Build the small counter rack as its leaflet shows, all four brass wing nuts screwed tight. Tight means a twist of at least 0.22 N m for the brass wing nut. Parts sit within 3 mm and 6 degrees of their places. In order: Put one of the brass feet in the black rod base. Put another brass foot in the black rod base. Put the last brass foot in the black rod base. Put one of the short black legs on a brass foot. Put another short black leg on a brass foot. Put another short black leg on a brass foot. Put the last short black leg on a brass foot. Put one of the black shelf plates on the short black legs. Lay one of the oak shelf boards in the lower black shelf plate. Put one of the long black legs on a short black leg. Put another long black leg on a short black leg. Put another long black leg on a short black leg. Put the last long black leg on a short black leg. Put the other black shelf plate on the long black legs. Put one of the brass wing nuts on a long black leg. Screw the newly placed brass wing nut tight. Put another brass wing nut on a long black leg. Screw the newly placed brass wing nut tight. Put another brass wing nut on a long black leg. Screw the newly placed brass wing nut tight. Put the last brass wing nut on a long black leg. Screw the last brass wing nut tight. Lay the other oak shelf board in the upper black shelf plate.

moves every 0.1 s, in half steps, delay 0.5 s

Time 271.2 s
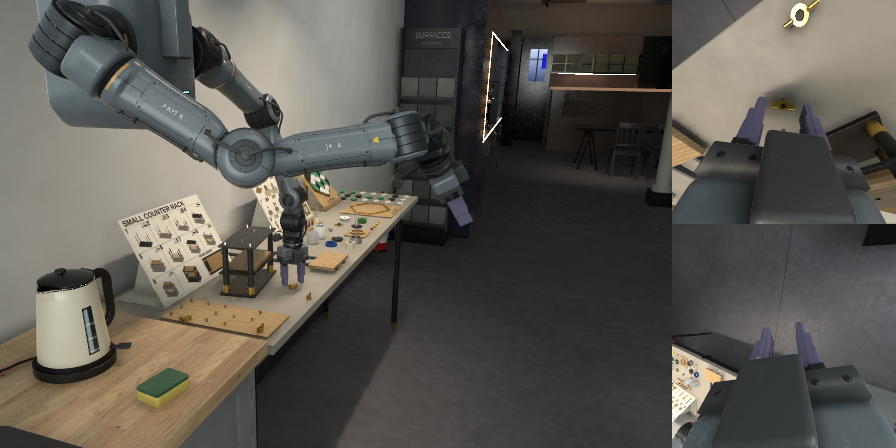C516 R573576531551581529503532405034e466540484 L469675678499600500416499445050e447534675

L500500500500500500460
L500500500500500500460
L500500500500500500460
L500500500500500500490
L500500500500500500490
L500500500500500500490
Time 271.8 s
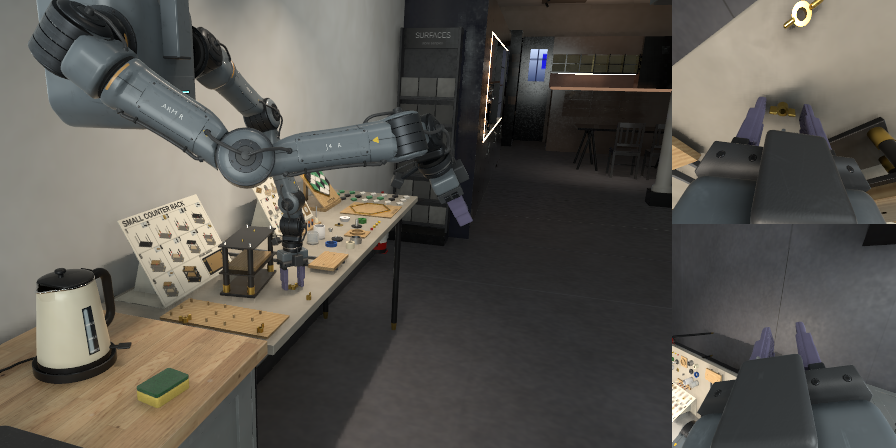C516 R573576531551581529503532405034e466540484 L470678678500600500417500445050e447536674

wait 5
L500474500
L500446500
L500422504500494500500
L500412500499488502500
L500404500499484502500
L500402500500484500500
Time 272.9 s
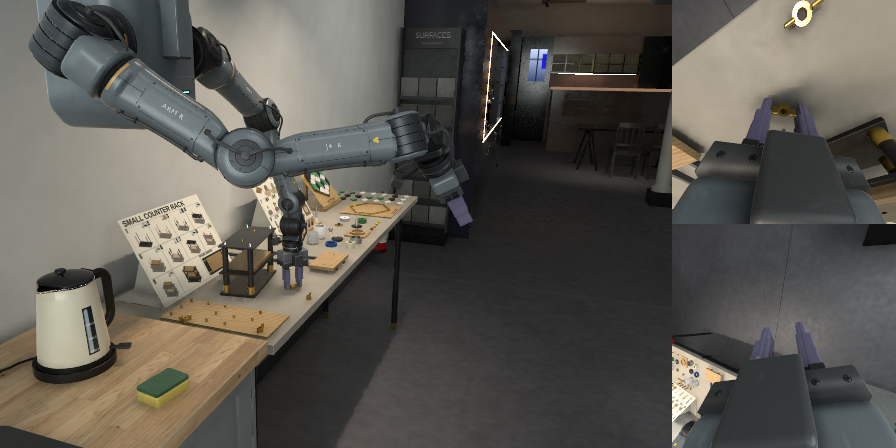C516 R573576531551581529503532405034e466540484 L469677678500600500417500445035e447536674

L497402503500484500500
L492406509497482501500
L485414526497480501500
L472426545500478500500
L460446563500478500500
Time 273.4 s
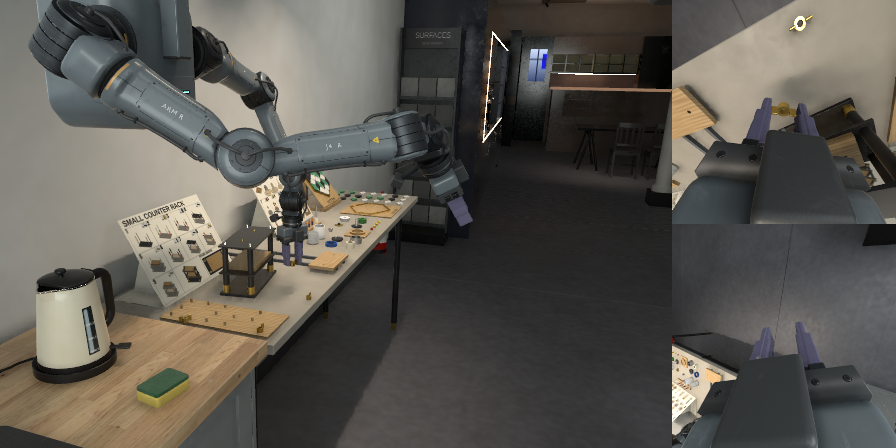C516 R573576531551581529503532405034e466540484 L470654678500600500422500437035e442517684

L453468575499480502500
L448484580500482500500e470472505
L448490580500484500500e475482502
L449494578500484500500
L451496575500486500500
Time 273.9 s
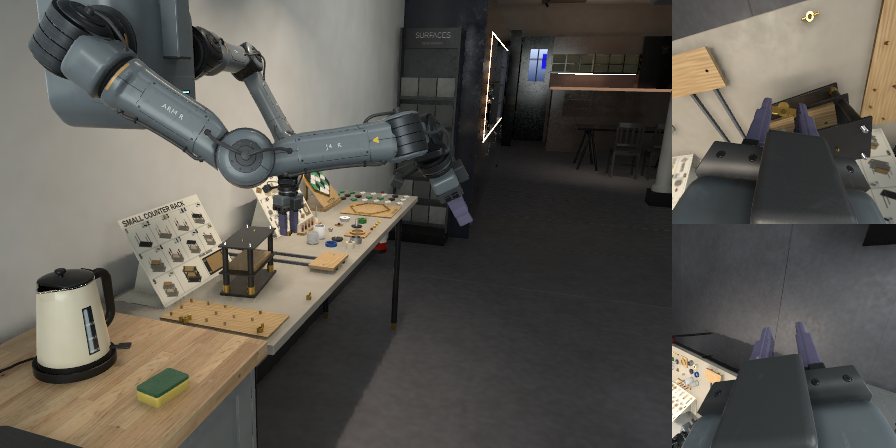C516 R573576531551581529503532405034e466540484 L465631685500600500435501424035e432496691

L466504553501490498500
L480514531500494500500
L493516512
L498510506
hold
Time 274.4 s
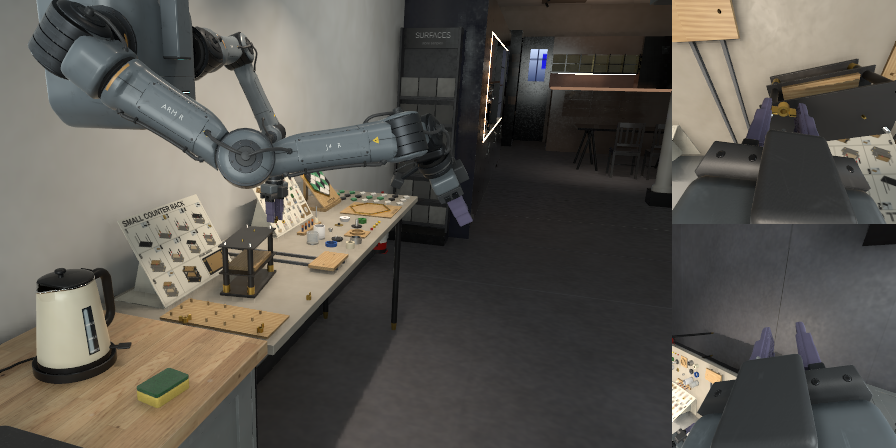C516 R573576531551581529503532405034e466540484 L451627707500600500448500414035e425488691

hold
L500500500
hold
hold
L500504500501498498500
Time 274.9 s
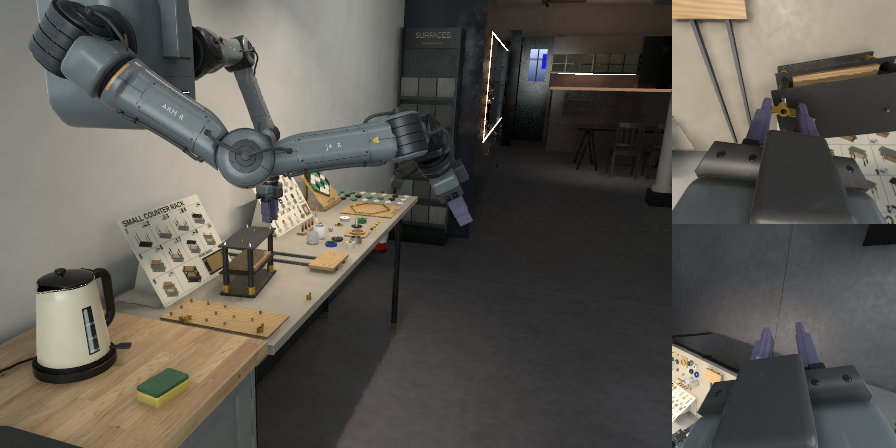C516 R573576531551581529503532405034e466540484 L447630713500600500452500412035e426490691

L500508500502498496500
L500510500
L500508500
L500508500
L500510500
L500510500
L500510500
L500508500
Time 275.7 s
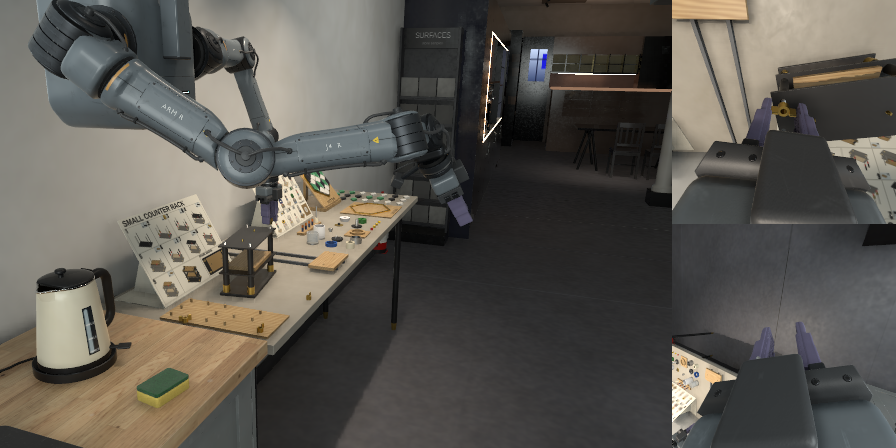C516 R573576531551581529503532405034e466540484 L447631713501600500452501412035e426491691

L500508500
L500500500
hold
hold
hold
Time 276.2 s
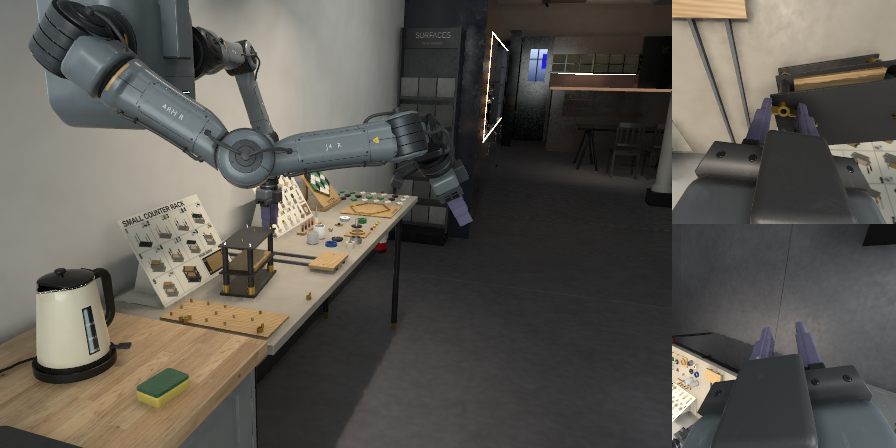C516 R573576531551581529503532405034e466540484 L447634713501600501453501412035e428493691

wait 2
L500500500500500500514
L499500502500500500513
hold
L499498502
hold
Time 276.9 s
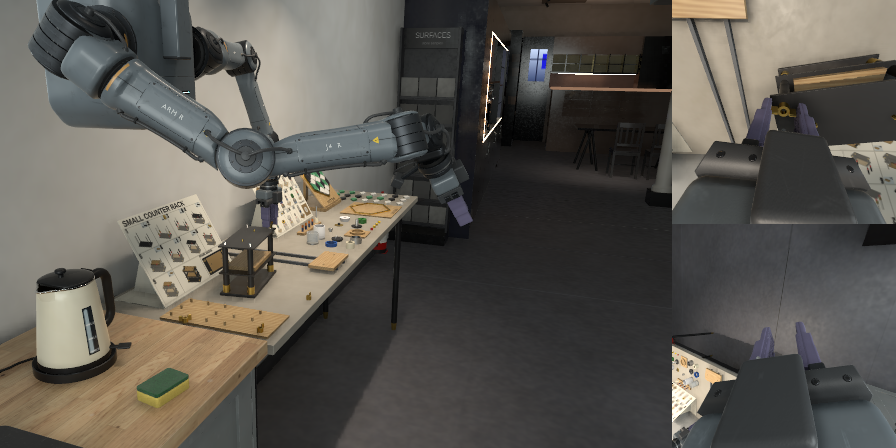C516 R573576531551581529503532405034e466540484 L447634713501600500453501412035e428493691

hold
L495502502
L483502510499500502500
L474502519
L477504529499502502500
L489504537
L506504542500500500500
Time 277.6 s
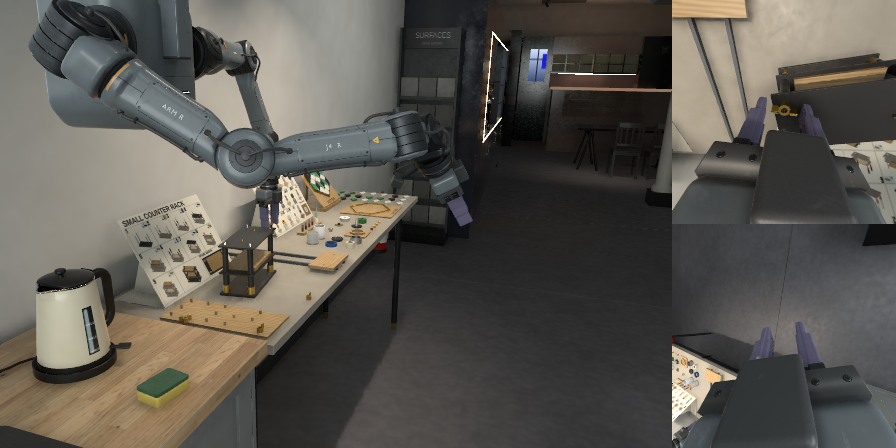C516 R573576531551581529503532405034e466540484 L446634714501600500453501412048e427493691

L523502538
L536502524
L542500509
L546498494
L545498480
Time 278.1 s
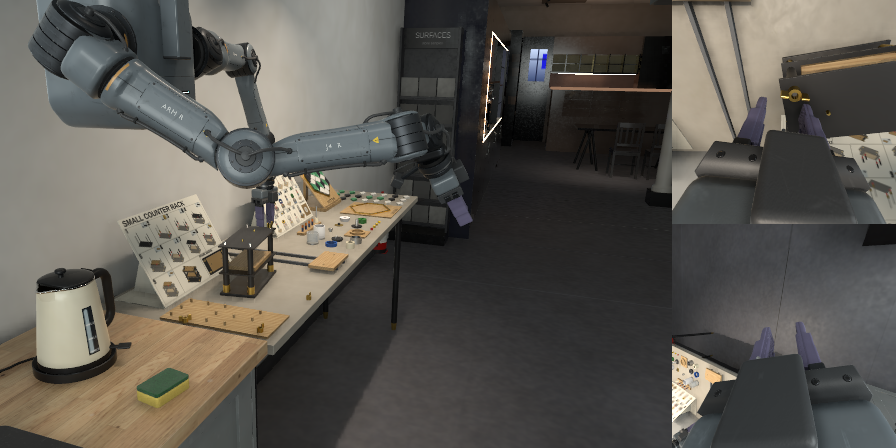C516 R573576531551581529503532405034e466540484 L442634720500600500452500412048e428495691

L546500468
L528502460
L506502461
L491500466
L474500474
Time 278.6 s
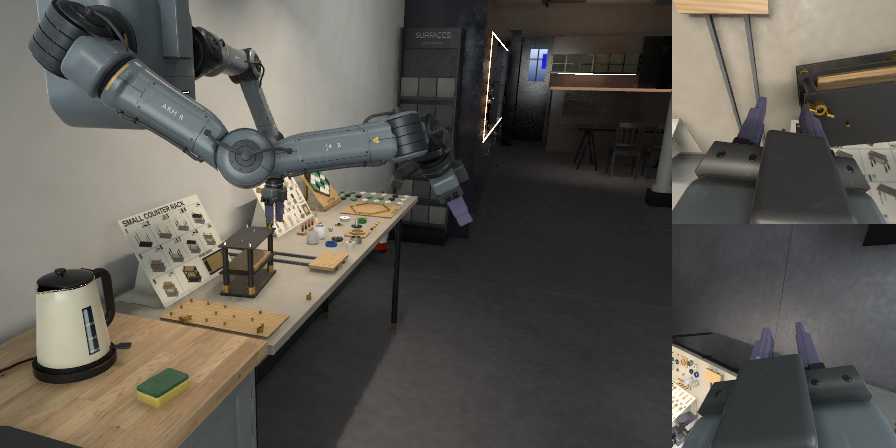C516 R573576531551581529503532405034e466540484 L450635725499600500452500412048e431499691

L457500488
L447500506
L449500524
L455500535
L474500541
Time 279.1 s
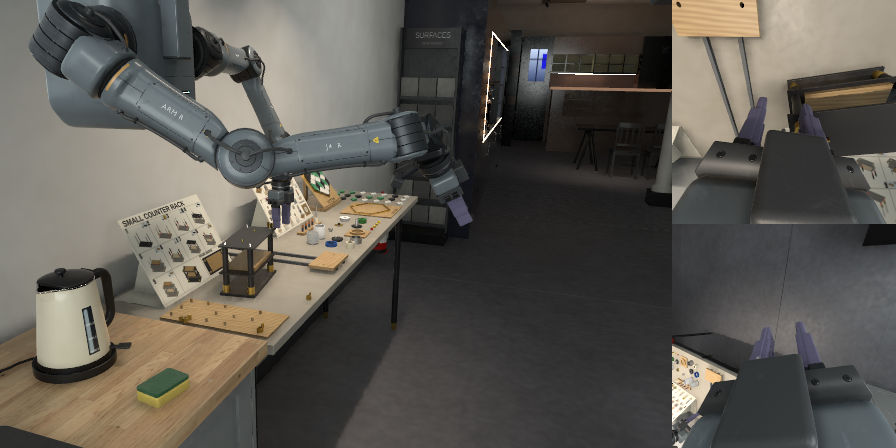C516 R573576531551581529503532405034e466540484 L456635716500600500452500412047e431497691

L496500540
L511500535
L528498525
L542498509
L549500493
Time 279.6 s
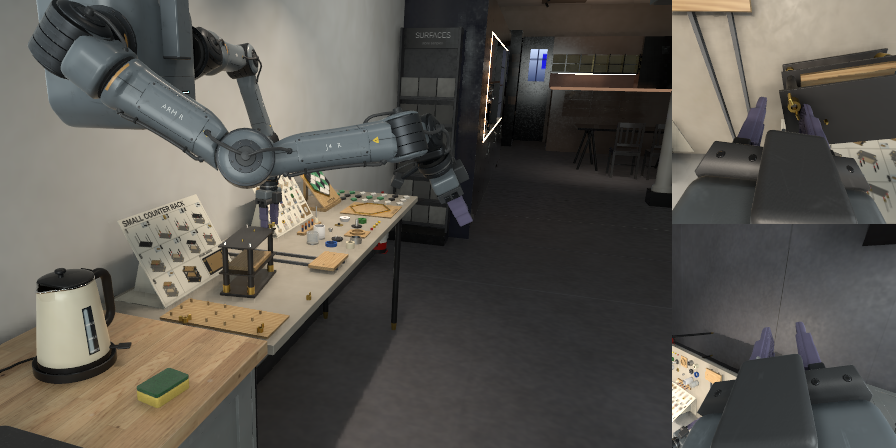C516 R573576531551581529503532405034e466540484 L444635718500600500452500412048e429495691

L547500477
L545500467
L523500462
L503500462
L486500466
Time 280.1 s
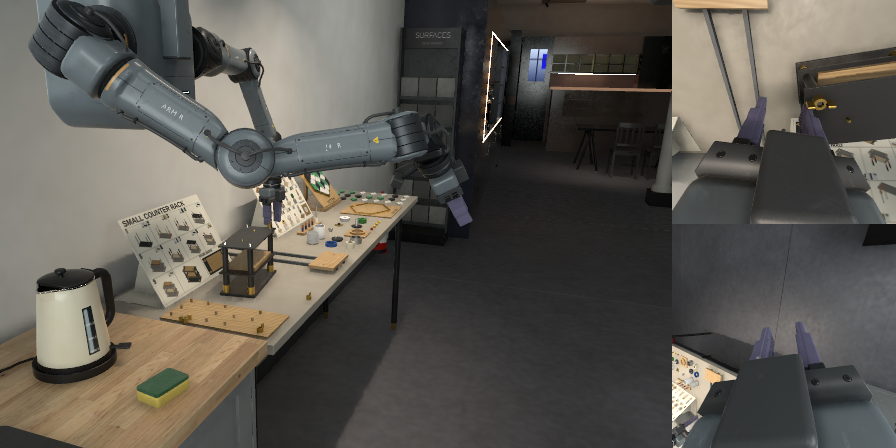C516 R573576531551581529503532405034e466540484 L449635726500600500452500412048e431498691

L470502474
L457502488
L449500507
L449500522
L455500535
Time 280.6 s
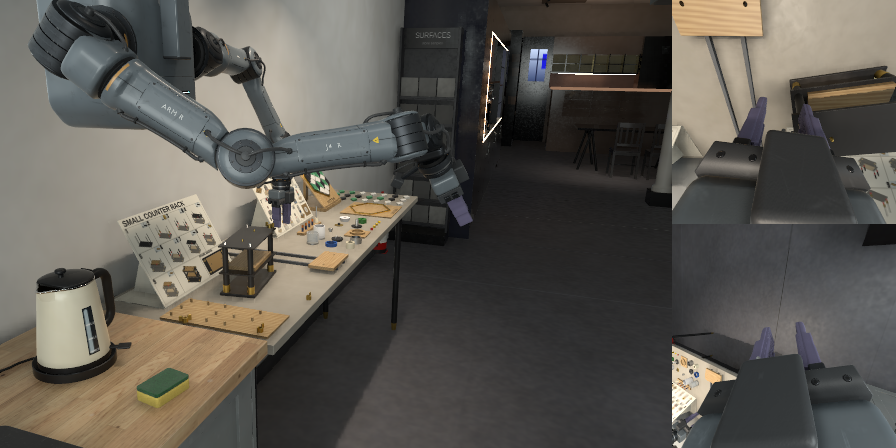C516 R573576531551581529503532405034e466540484 L456635718500600501452500412047e431498691

L476498542
L496498540
L515498532
L532500522
L545500506
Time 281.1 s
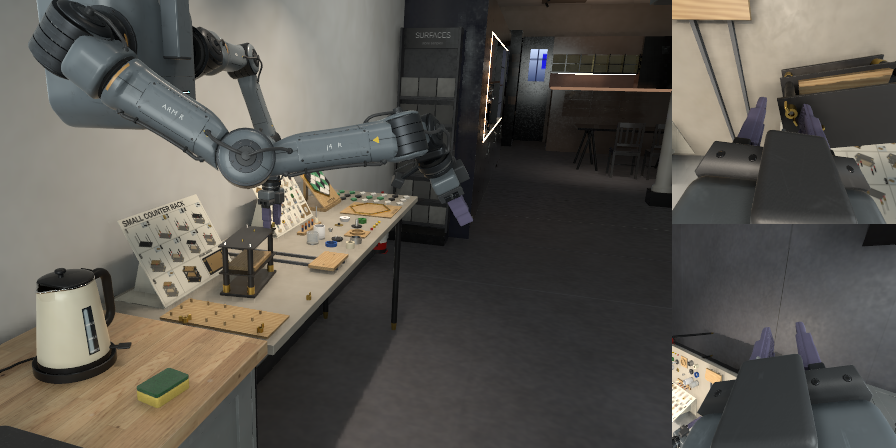C516 R573576531551581529503532405034e466540484 L446635717500600500452500412048e429495691

L551500491
L550500475
L544500464
L519502460
L501502461
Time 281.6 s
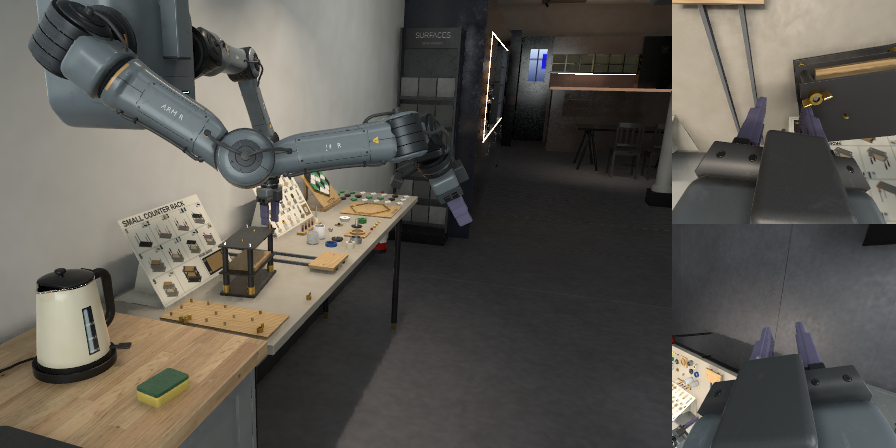C516 R573576531551581529503532405034e466540484 L446635725500600500452499412048e430498691

L484502467
L468502478
L455502494
L448500510
L450500525
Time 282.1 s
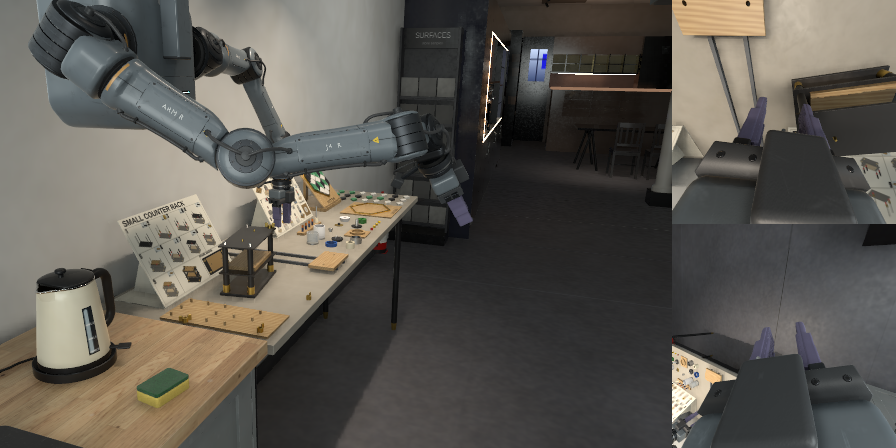C516 R573576531551581529503532405034e466540484 L457635719500600500452500412048e431498690

L458500537
L481498540
L499498539
L517500531
L534498523
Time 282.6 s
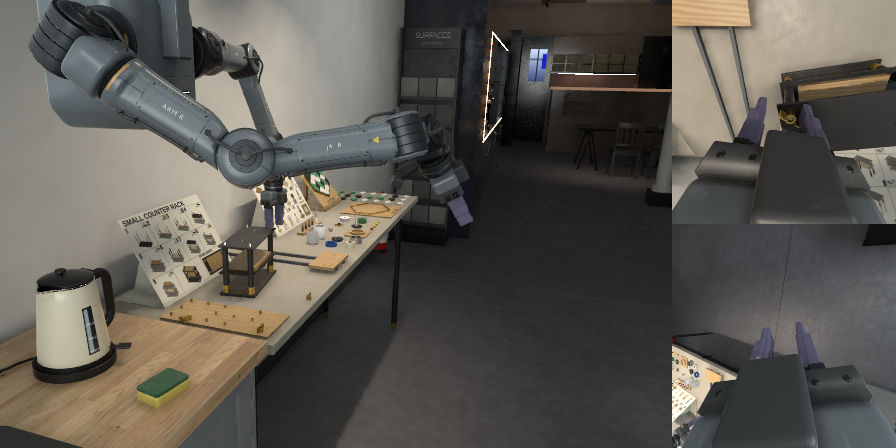C516 R574576531551581529503532405034e466540484 L449635715501600500452500412048e429495691

L545498506
L551500487
L547502472
L540500463
L517500460
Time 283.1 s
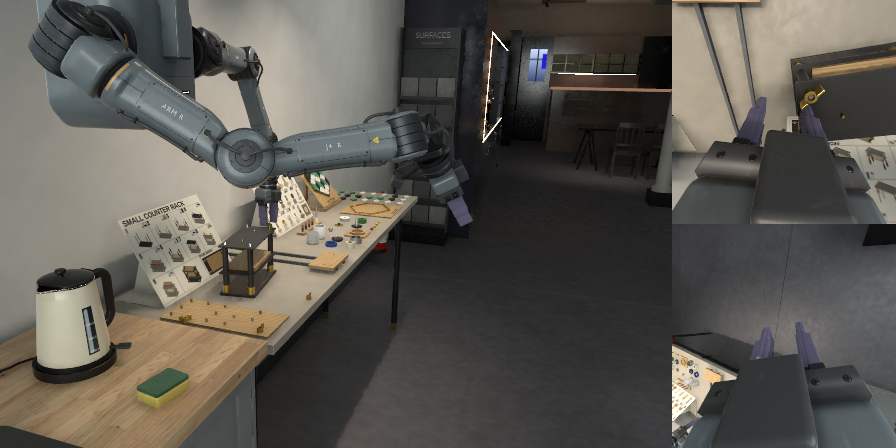C516 R573576531551581529503532405034e466540484 L445635725500600500452499412048e430498691

L499500462
L482500471
L465502481
L452502495
L449500513
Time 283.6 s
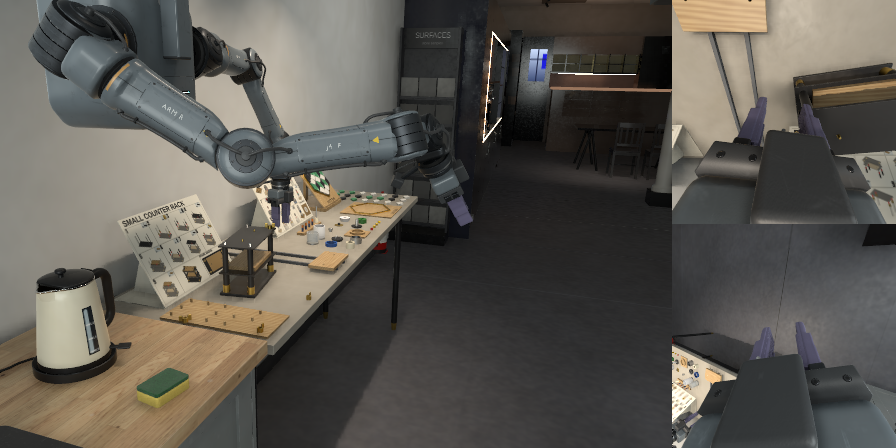C516 R573576531551581529503532405034e466540484 L457635720500600500452500412048e431498690

L451500527
L462500538
L480500526
L491500496
L503500473
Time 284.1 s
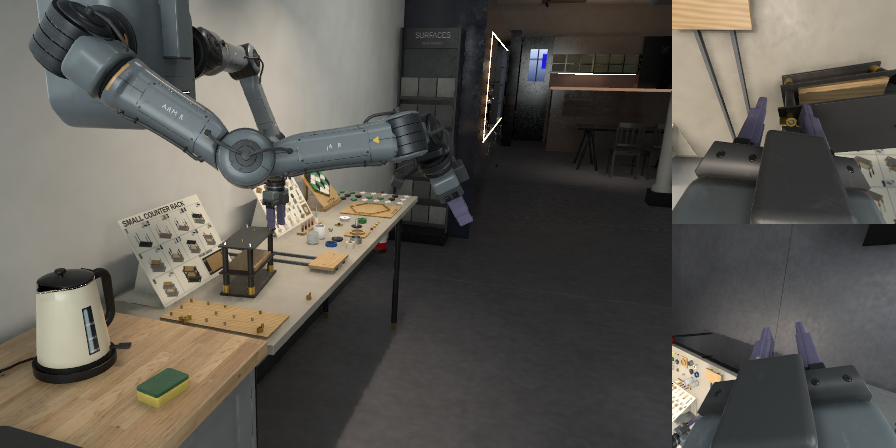C516 R574576531551581529503532405034e466540484 L451635715501600500452500412048e430495691

L518500462
L525498472
L514498487
L502500496
hold
